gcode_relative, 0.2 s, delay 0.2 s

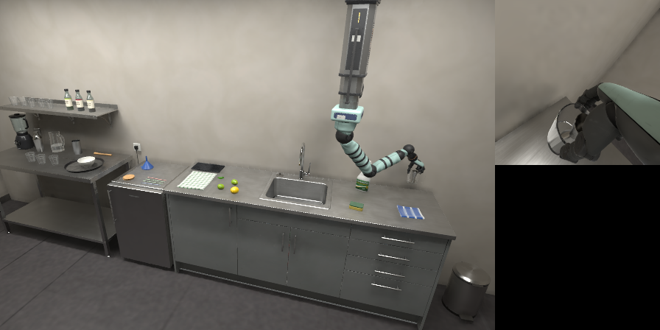R 441 -492 203, 13 7 -99, 48 -88 0, 71, tips 16 4 125, 24 90 125, 5 90 125, -12 43 56, -28 40 51. Base. Camera -2025 -254 1172, 83 40 -40, 43 -90 1

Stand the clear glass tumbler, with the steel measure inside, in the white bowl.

G91 G1 X0.0 Y0.0 Z0.0 A0.0 B0.0 C0.0 S55.7
M100 (base) -24.4 25.6 0.3
